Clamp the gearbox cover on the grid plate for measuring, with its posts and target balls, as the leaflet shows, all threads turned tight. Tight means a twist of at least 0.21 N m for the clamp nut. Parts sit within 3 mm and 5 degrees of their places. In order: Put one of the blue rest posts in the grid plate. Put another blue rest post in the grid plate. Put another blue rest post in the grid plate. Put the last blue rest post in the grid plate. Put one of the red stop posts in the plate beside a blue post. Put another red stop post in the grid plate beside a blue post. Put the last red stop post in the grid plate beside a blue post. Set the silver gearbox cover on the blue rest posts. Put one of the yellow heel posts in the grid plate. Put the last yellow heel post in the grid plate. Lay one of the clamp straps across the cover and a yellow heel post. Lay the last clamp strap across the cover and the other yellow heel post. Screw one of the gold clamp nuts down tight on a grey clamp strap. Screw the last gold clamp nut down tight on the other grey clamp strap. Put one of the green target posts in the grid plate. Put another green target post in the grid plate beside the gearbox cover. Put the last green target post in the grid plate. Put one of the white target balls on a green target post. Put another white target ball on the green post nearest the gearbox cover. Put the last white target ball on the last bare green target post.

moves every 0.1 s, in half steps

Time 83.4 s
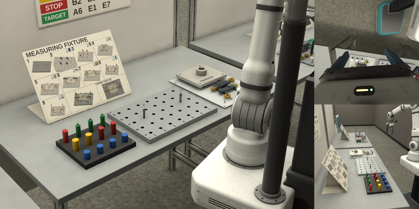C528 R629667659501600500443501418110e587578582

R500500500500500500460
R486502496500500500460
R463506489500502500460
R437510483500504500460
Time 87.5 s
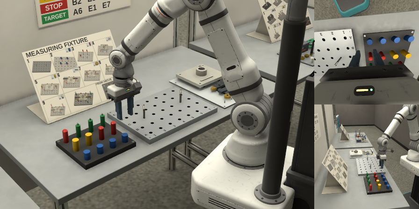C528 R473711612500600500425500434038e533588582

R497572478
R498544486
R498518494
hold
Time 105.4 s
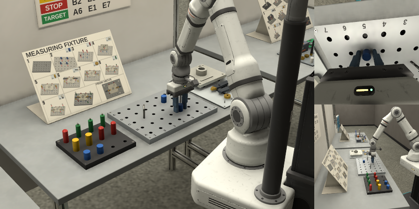C528 R527731664500600500424500435036e549596617

hold
R500464500
R497430499501500502503
R485414486
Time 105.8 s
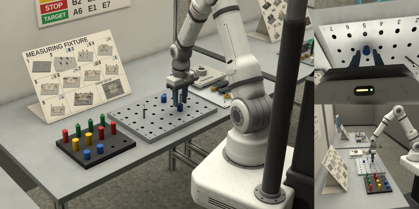C528 R526723664500600500424500435039e552593612

R469424468
R444442445
R428458427
R418474417
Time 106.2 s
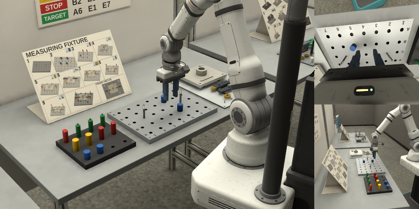C528 R514711652500600501424500435039e552587600

R416486416
R416496416
R414500417
R413504415
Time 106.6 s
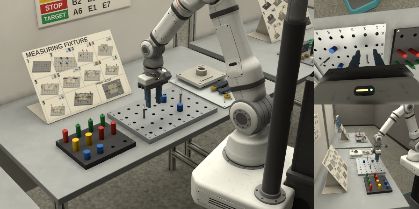C528 R497710635500600501424500435039e546585591

R413508415498500501500
R413510415
R414512417
R414516417
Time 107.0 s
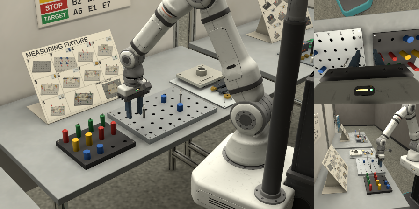C528 R480712618500600500424500435039e537587586

R414518417
R413522415500500500500
R414522417
R420524423
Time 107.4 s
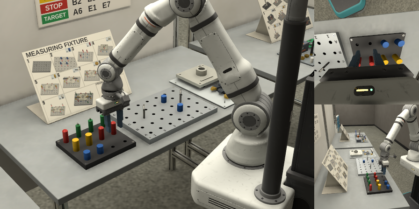C528 R462716601500600501424501435039e526591580

R431526432
R445526447
R460524461
R479514480
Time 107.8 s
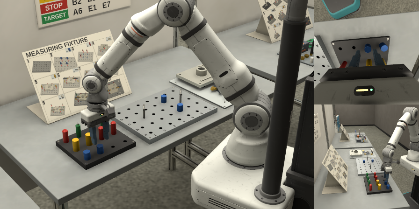C528 R453721591500600501424501435039e517597576

hold
hold
hold
R500518500
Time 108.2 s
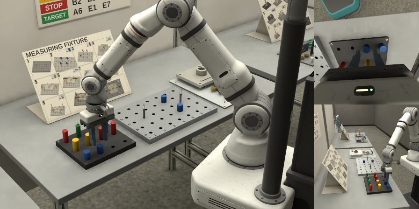C528 R452722590500600500424500435039e516597575

R502538499
R502548499
R500544500
R500528500
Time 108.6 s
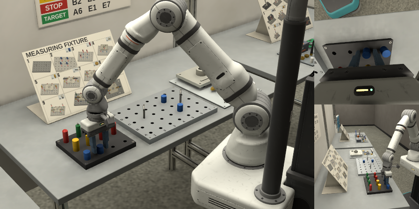C528 R452730590500600500424500435039e512601576

hold
hold
R502498499500500500461
hold
hold
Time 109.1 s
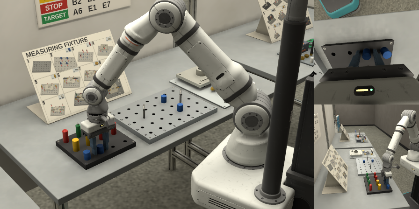C528 R452731590500600500424500435034e511602577

hold
hold
hold
hold
hold
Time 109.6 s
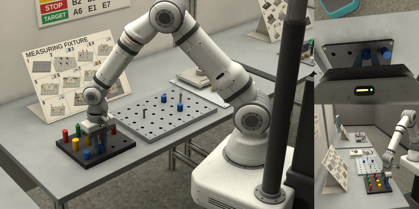C528 R452731590500600500424500435023e511602577

R500474500
R501448504
R511432520
R522436541
